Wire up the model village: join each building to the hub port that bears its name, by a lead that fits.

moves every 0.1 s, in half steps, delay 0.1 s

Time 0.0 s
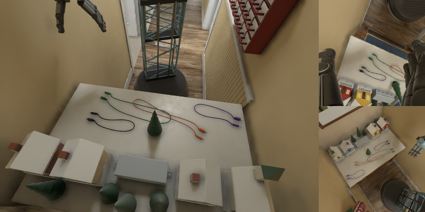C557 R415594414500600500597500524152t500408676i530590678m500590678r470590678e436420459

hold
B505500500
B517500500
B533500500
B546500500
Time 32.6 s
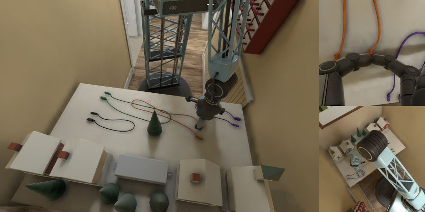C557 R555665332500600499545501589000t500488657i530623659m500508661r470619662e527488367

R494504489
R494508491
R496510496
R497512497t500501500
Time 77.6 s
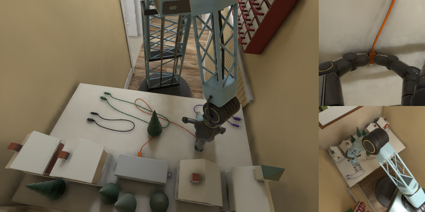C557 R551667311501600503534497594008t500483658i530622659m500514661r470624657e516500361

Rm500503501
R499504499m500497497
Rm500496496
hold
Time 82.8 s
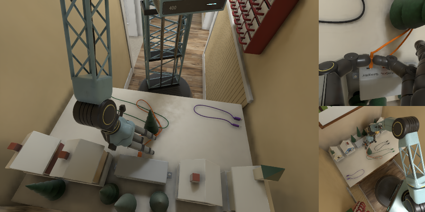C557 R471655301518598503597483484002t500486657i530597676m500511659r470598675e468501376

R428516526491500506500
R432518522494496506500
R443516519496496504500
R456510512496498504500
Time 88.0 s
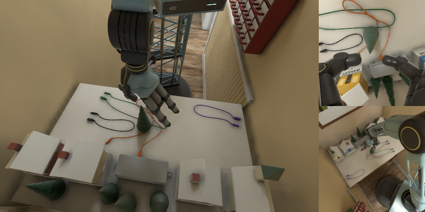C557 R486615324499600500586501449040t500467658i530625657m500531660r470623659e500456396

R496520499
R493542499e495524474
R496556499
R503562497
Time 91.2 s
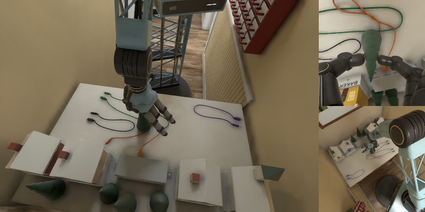C557 R485635324500600501586501449023t500474658i530625657m500521660r470622659e497468385

Rt500499499m500499499
Rt500501498i500499501m500496497r500502498
Rt500503498i500496504m500493496r500498502
Rt500505497i500492507m500492496r500494505
Ri500491507r500492507
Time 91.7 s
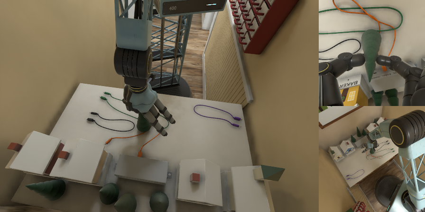C557 R485635324500600501586501449021t500475658i530623658m500519660r470621660e497468385

Rt500506497i500492506m500491496r500492506
Rt500506498i500492506r500493505
R501496499i500492505r500494504
R500494497i500492505r500495503
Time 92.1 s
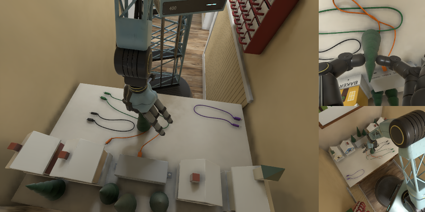C557 R485635324500600501586501449019t500475658i530613667m500518660r470611668e497468385

R497486500t500506498m500491497r500496503
R494478503i500493504r500496502
R493466504
R494460503t500507497i500495503m500491496r500499500
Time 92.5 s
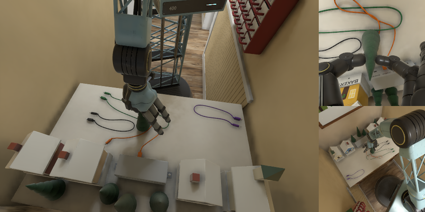C557 R485632323500600501586501449017t500476658i530604672m500516660r470606672e497467387

R493460501i500497502r500497501
R493464501i500498501r500495502
R494478500
R497492500r500494503
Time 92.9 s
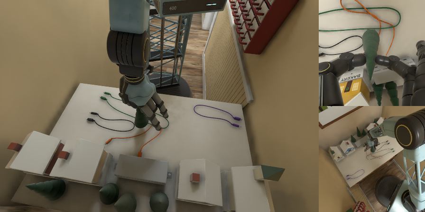C557 R483624324500600501586500449015t500477658i530599675m500516660r470601674e497462391

R500500500500500500500
hold
R497498503
R481498513500494500500t500505498i500499500r500499500
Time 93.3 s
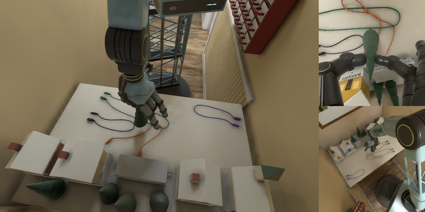C557 R483624324500600501586500449014t500478658i530598675m500515660r470596676e497461392

R460498522500488500500m500493497
R435494536499482499500t500504498i500498500m500494497
R419492546499480499500i500497501
R412496553500476500500
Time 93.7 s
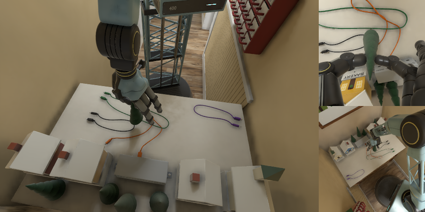C557 R476623328500600500590500456014t500478658i530597675m500515660r470594676e491460395

R412500553500476500500t500505498m500493497
R415500550500476500500
R413496551500476500500m500494497
R415496553500474500500
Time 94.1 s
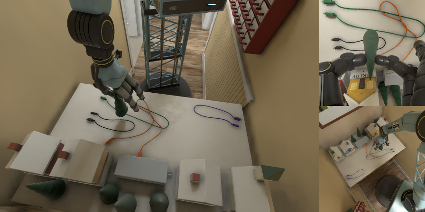C557 R457622339500600500596500472013t500479658i530595676m500515660r470594676e479459403

R412500556500474500500t500504498
R414504558500474500500e450502540
R416504560500474500500
R420504559500474503500
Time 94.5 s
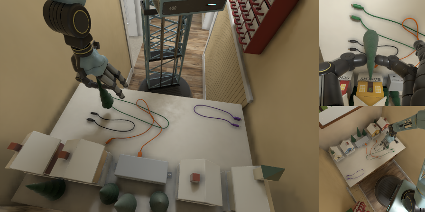C557 R439622350500600500600500491013t500479658i530595676m500515660r470594676e467459412

R417504558500474503500
R417504558500474500500
R414504561500474500500
R414506561500474500500
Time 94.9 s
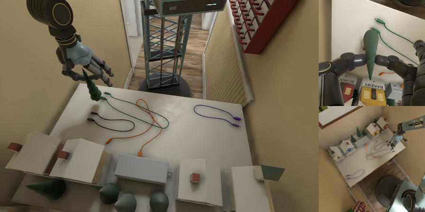C557 R422623362500600500600500510012t500479658i530595676m500515660r470594676e456461422

R419512560499476501500
R429534553499480501500
R443552545500484500500
R467554527
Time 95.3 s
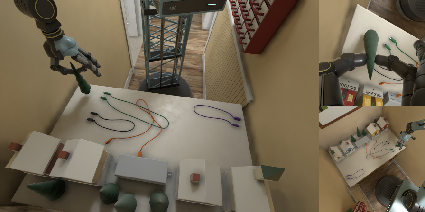C557 R406627375500600499596500527012t500479658i530595676m500515660r470594676e445465432

R487540513
R500520503500500503500
R503508500
hold
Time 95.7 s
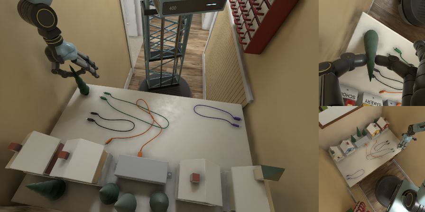C557 R401635378500600499595500531012t500479657i530595676m500515659r470594676e439470432

hold
R500500500
hold
hold
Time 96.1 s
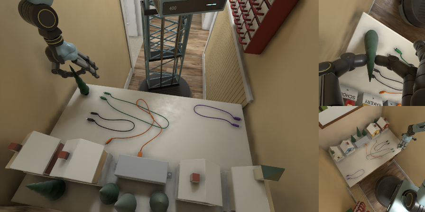C557 R401635378499600499595501531012t500479657i530595676m500514659r470594676e439470432

hold
R500500500
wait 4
Rt500502499m500498499
Rt500499500m500500501
Rm500501500
Rt500499500m500501500
Rt500499500m500501500
Rt500498500m500502500
Rt500493501i500504498m500507500r500504498
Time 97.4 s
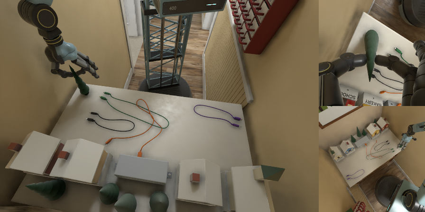C557 R401635378499600500595501531014t500478657i530595676m500515659r470594676e439470432

Rt500491501i500516492m500512500r500515492
Rt500489501i500517491m500513501r500520489
Rt500491501i500516490m500510500r500519488
Rt500495501i500513490m500506500r500514490
